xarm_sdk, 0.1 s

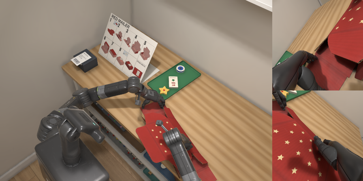R 491 -159 868, -20 5 -98, 98 -6 -21, 0, tips 64 96 79, 23 80 105, 5 83 111, -13 78 106, -32 69 91. L 610 122 815, 3 -1 -100, -77 63 -3, 96, tips 15 11 122, 21 -102 125, 4 -105 125, -13 -105 121, -27 -102 104. Base. Camera -24 -469 2045, 41 48 -78, 75 -66 -1
right.set_servo_cartesian([490.8, -158.5, 867.7, -168.1, -1.9, 85.9])
right.set_gripper_position(0)
right.move_thumb(64.0, 95.5, 79.4)
right.move_index(23.2, 80.3, 104.5)
right.move_middle(4.6, 83.5, 110.6)
right.move_ring(-13.3, 78.2, 106.2)
right.move_little(-31.9, 68.6, 91.3)
left.set_servo_cartesian([609.5, 122.2, 815.1, -178.3, 0.3, -129.3])
left.set_gripper_position(850)
left.move_thumb(15.3, 11.1, 122.3)
left.move_index(20.6, -102.4, 125.3)
left.move_middle(3.9, -104.6, 125.0)
left.move_ring(-12.6, -105.1, 121.4)
left.move_little(-27.4, -101.9, 103.6)
base.move(0.0, 0.0, 0.0)

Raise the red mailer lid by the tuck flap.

right.set_servo_cartesian([490.0, -157.8, 862.9, -167.8, -2.0, 85.9])
right.move_thumb(63.5, 95.8, 79.5)
right.move_index(23.2, 80.2, 104.5)
right.move_middle(4.6, 87.0, 112.6)
right.move_ring(-13.2, 78.7, 105.8)
right.move_little(-32.1, 68.9, 91.2)
left.set_servo_cartesian([608.5, 122.9, 802.3, -178.7, 0.1, -129.1])
left.set_gripper_position(749)
left.move_thumb(17.9, 5.6, 123.5)
left.move_index(20.7, -104.1, 124.6)
left.move_middle(3.9, -102.6, 126.0)
left.move_ring(-12.6, -105.0, 121.7)
left.move_little(-27.7, -103.1, 102.5)
base.move(0.0, 0.1, 0.0)
